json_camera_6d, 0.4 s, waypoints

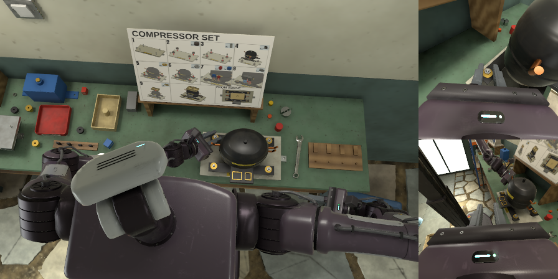R 273 187 1086, -89 -9 46, 26 -92 31, 24. L 23 -11 1358, 69 -30 66, 59 76 -26, 21. Base. Camera 1339, 0 -32 -95
{"right": {"position": [0.273, 0.187, 1.086], "rotation": [-0.389, -0.390, -0.835, 0.255, -0.916, 0.309], "gripper": 0.024}, "left": {"position": [0.023, -0.011, 1.358], "rotation": [0.427, -0.569, -0.703, 0.589, 0.765, -0.261], "gripper": 0.021}, "base": [0.000, 0.000, 0.000]}

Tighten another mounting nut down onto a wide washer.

{"right": {"position": [0.273, 0.187, 1.086], "rotation": [-0.389, -0.390, -0.834, 0.255, -0.916, 0.310], "gripper": 0.024}, "left": {"position": [0.022, -0.011, 1.357], "rotation": [0.380, -0.624, -0.682, 0.694, 0.680, -0.235], "gripper": 0.021}, "base": [0.000, 0.000, 0.000]}
